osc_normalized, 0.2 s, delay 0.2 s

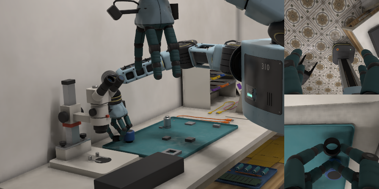R 394 -576 52, -11 -8 -99, 59 -81 0, 26, tips 19 -20 131, 19 22 131, -19 6 126, -19 -6 126. L 495 237 430, 0 0 -100, 0 -100 0, 112, tips 19 66 131, 19 -66 131, -19 -66 131, -19 66 131. Base. Camera 773 1108 567, -27 -94 -20, -96 28 -5

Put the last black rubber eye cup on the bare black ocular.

[0.041, -0.009, 0.277, -0.069, 0.123, 0.353, 0.80, 0.000, 0.000, 0.006, 0.000, 0.000, 0.000, 0.000, 0.000, 0.000, 0.000, 0.000, 0.000, 0.000, 0.000, 0.000, 0.000, 0.000, 0.000, -1.00, 0.000, 0.000, 0.000, 0.000, 0.000, 0.000, 0.000, 0.000, 0.000, 0.000, 0.000, 0.000, 0.000, 0.000, 0.000]
